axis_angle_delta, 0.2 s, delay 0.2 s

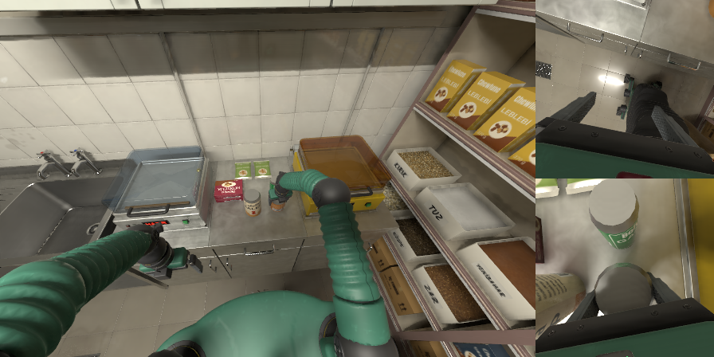R 654 -146 51, 25 2 -97, 9 -100 0, 78. L 308 250 233, 0 0 -100, 0 -100 0, 110. Camera 113 -12 884, 65 -9 -76, -14 -99 0

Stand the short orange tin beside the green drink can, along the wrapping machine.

right position: -0.1 0.1 -0.8; rotation: -0.21 -0.96 0.17 0.4; gripper: 6.5
left position: -0.1 0.1 0.0
